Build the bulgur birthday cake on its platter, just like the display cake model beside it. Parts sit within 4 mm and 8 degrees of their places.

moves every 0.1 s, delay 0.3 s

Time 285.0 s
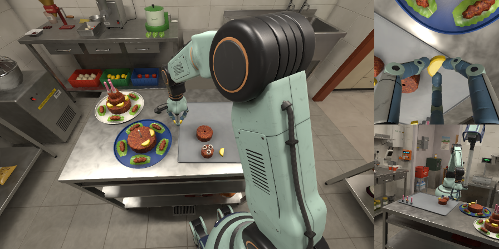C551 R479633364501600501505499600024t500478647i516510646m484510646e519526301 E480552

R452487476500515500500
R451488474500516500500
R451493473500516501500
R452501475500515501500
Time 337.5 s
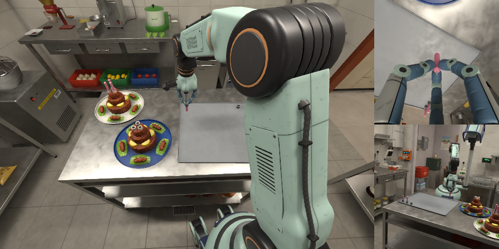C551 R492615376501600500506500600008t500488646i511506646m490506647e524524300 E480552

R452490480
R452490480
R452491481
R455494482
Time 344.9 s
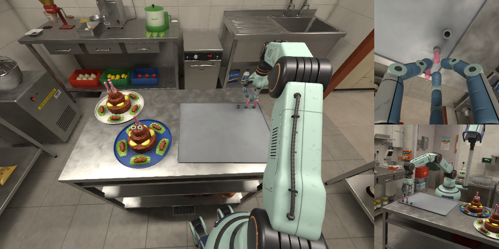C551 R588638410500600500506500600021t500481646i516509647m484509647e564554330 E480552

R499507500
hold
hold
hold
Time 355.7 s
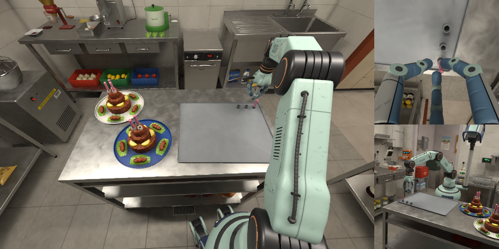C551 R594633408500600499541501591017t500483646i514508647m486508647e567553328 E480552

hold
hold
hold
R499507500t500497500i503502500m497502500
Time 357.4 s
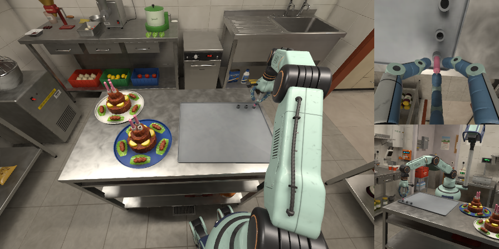C551 R600644410500600500541500591022t500481646i517509647m483510647e570560331 E480552

Rt500505500i495497500m505497500
Ri495497499m505497499
Rt500501499i496498498m503498498
Rt500504498i493496496m507496496
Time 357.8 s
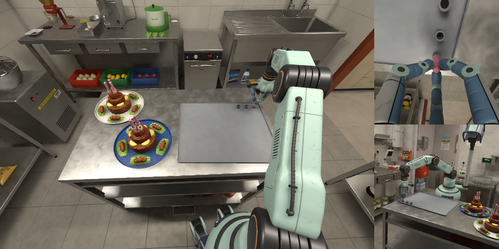C551 R600644410500600500541500591009t500488647i511506648m489506648e570560331 E480552

Rt500504497
Rm506497497
hold
hold
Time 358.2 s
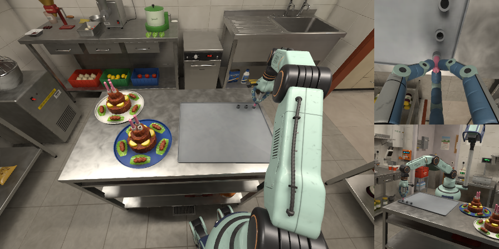C551 R600644410500600500541500591008t500487647i510505647m489506647e570560331 E480552

R500495500i494497497
R501485500
R493478496500499500500
R477477491500498500500
R462479486500497500500
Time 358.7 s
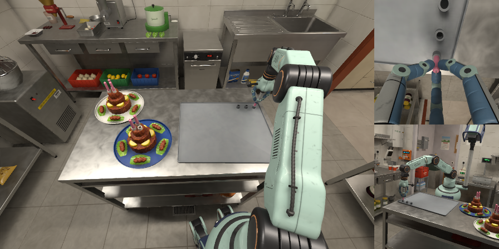C551 R600640410500600500541500591008t500488646i510505647m489506647e570559331 E480552

R454484482500496500500
R451487480500496500500
R450488479499496500500
R450488479499496501500
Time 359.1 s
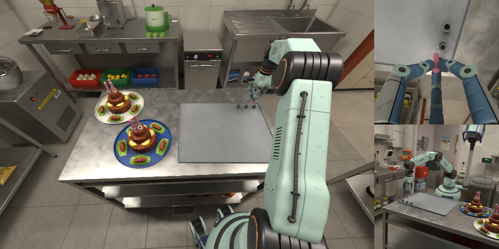C551 R586632405500600501537499593008t500488646i510505647m489506647e561545325 E480552

R449487480499496501500
R449487480500496500500
R449489479500495500500
R449490478499495501500
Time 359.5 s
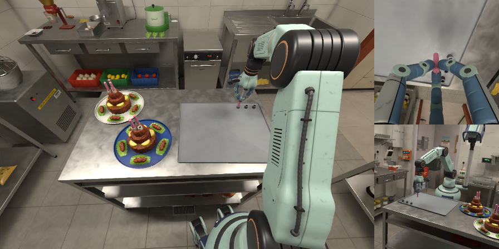C551 R561626395500600500530499595008t500488646i510505647m489506647e550533316 E480552

R450490479499496501500
R450490480499496501500
R450490480499496501500
R450490480500496500500
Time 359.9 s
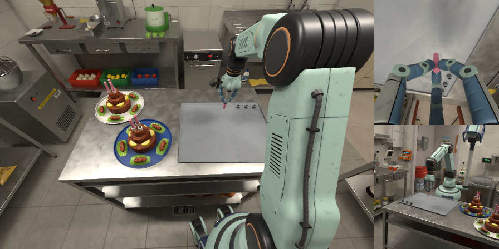C551 R538622386500600501524499597008t500488646i510505647m489506647e541525307 E480552

R449489480500496500500
R449488480500496501500
R450490480499496501500
R450492479499496501500
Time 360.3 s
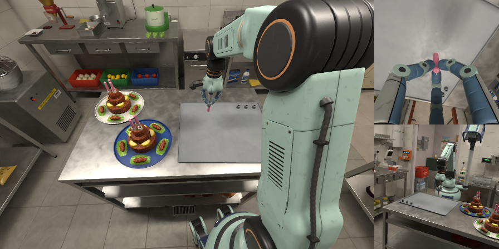C551 R519618379501600501518499598008t500488646i510505647m489506647e534521300 E480552

R450493479499496501500
R449491478500496500500
R447489478500495500500
R447490479499495501500
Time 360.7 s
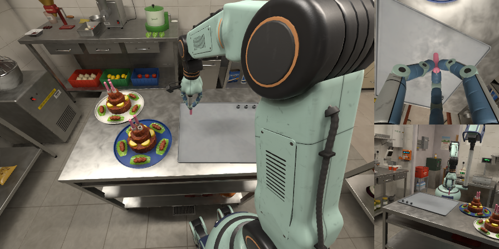C551 R497614370500600500512500599008t500488646i510505647m489506647e528520295 E480552

R448491481499496501500
R449492480500496501500
R450492478500496501500
R454493479500496501500
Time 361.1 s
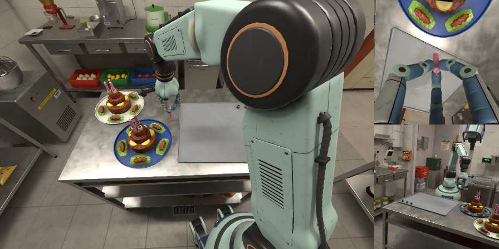C551 R473610361501600500506500600008t500488646i510505647m489506647e521521293 E480552

R457496482499496500500
R465500486
R476505490500498501500
R486505494
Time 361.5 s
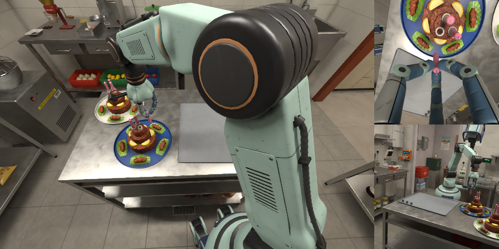C551 R453607352501600500500500600008t500488646i510505647m489506647e512523292 E480552

R495503498
hold
hold
hold
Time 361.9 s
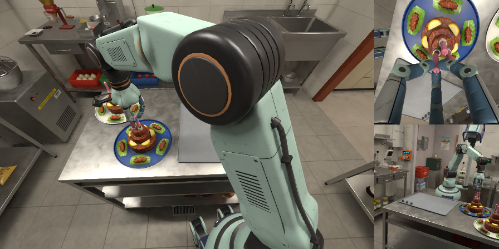C551 R446608350500600500498500600008t500488646i510505647m489506647e508525293 E480552

R501501501t500503499i494496496m506496496
R501503502
R501504503
R501505502
R500505500
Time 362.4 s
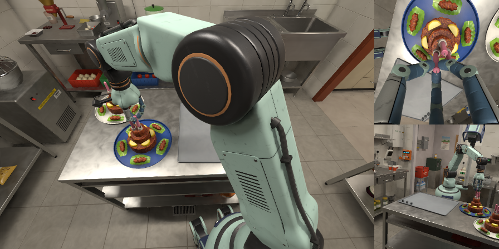C551 R446609350500600500498500600008t500487646i510505647m489505646e508525293 E480552

R500505500t500504498i495497497m506498497
R500506500
R500506500
R500500500
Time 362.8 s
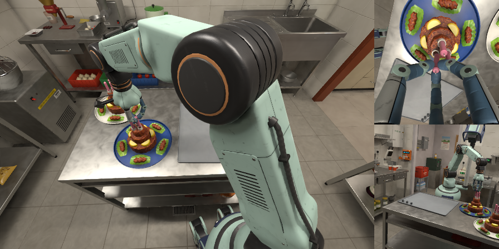C551 R446611350500600500498500600008t500487647i510505647m489505646e508526293 E480552

hold
R500500501
Rm505497498
hold
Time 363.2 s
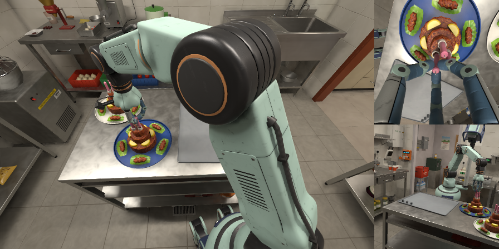C551 R446611350500600500498500600008t500487646i510505646m490505646e508526293 E480552

hold
R500497500
R500495499
R500495499
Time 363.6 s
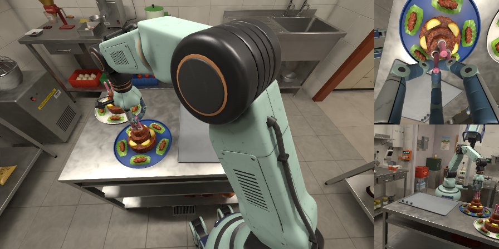C551 R446611351500600500498500600008t500487646i510505646m489505646e508526293 E480552

R500496500
hold
hold
hold
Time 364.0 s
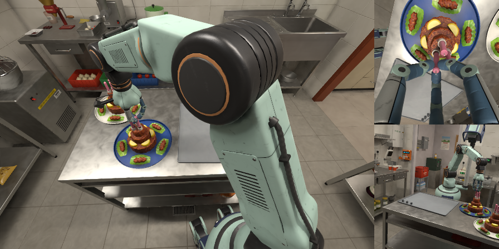C551 R446610350500600500498500600008t500487646i510505646m489505646e508526293 E480552

R500501499
R500504499
R500505499
R500506499
R500505500
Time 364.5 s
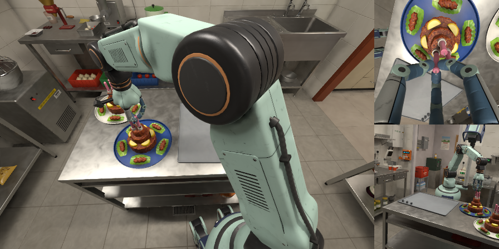C551 R446610350500600500498500600008t500487646i510505646m489505646e508526293 E480552

R500505500
R500505500
R500505500
R500504500
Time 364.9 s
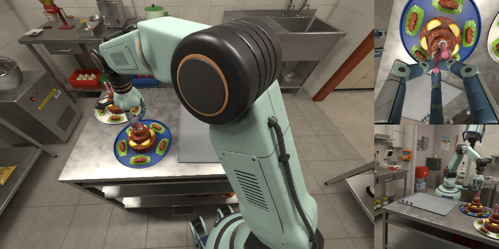C551 R446613350500600500498500600008t500487646i510505646m489505646e508526293 E480552

hold
hold
Rt500505498i495498498m505496497
hold
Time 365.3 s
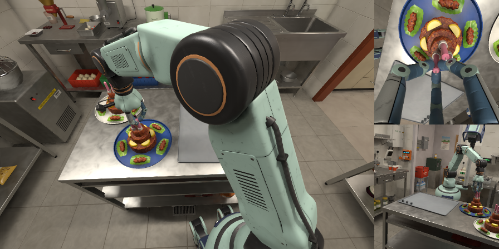C551 R446614350500600500498500600008t500487646i510505646m489505646e508526294 E480552

Rt500502499i497499499m502498499
Rt500499500i500499500m500501500
Rt500497500i502501500m498501500
Rm498501500
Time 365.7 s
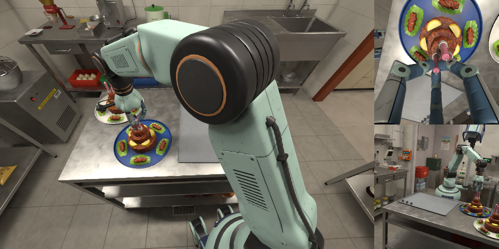C551 R446614350500600500498500600008t500487646i510505647m489505646e508526294 E480552

hold
Ri502501500m498501500
R500498500i502502500m499501500
R499492500m499501500
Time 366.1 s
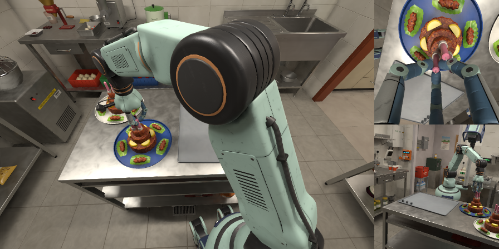C551 R446614350500600500498500600013t500484646i512506647m487506647e508526294 E480552

R499482500
R500472500m500501500
R501473500
R501486500
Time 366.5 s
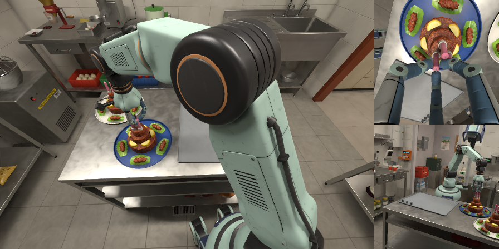C551 R446610350500600500498500600015t500484646i514508647m486507647e508526293 E480552

hold
hold
R508494502t500494500i505503500m495503500
R519487503t500482500i515509500m484509500
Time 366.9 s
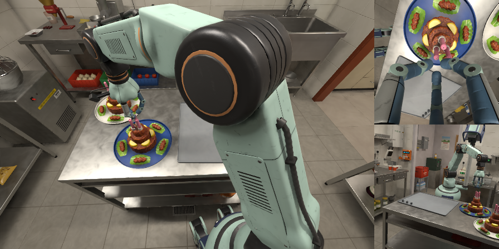C551 R446603350500600500498500600016t500484646i514508647m486508647e509524292 E480552

R532483502t500476501i525515500m475515500
R542484499t500464500i532519500m468519500
R549484495t500462500i535520500m465520500
R551485489t500459499i535520499m465520499
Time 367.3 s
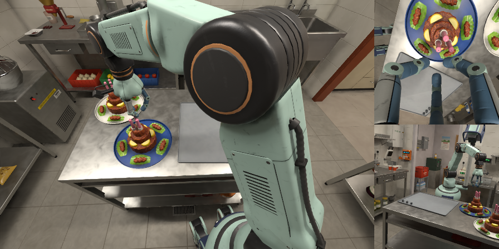C551 R454598351500600500498500600044t500469647i526515647m474515647e515521290 E480552

R550487482i524514499m476514499
R547490477i514508499m486508499
R540494474t500496500
R532499475t500498500
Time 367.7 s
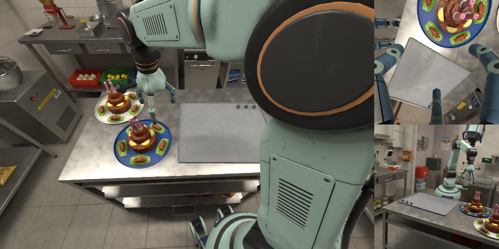C551 R478592345499600501498499600142t500420647i568539647m432540647e529512279 E480552

R522505480t500499500
R514508486
R506506492
R502503497
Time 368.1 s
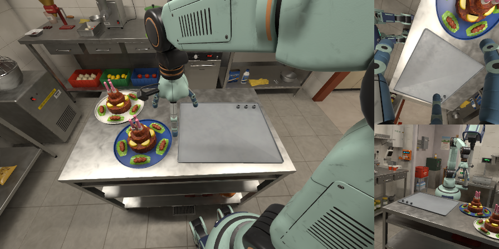C551 R489592336499600501498499600142t500417647i571541647m429541647e539508267 E480552

R500501500
hold
hold
hold
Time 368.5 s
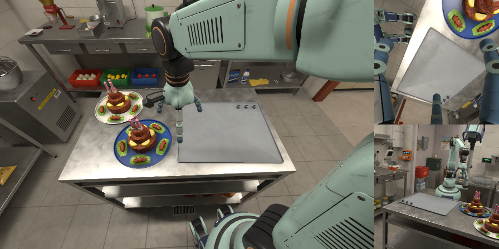C551 R491593333500600500498500600142t500417646i571541647m429541647e540508265 E480552

hold
hold
hold
hold
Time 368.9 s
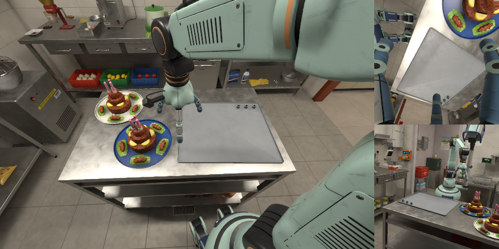C551 R491593333500600500498500600142t500417646i571541647m429541647e540508265 E480552

hold
hold
hold
hold
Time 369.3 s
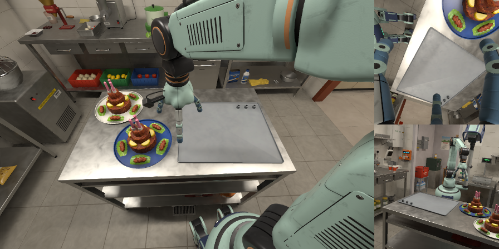C551 R491593333500600500498500600142t500417646i571541647m429541647e540508265 E480552

done
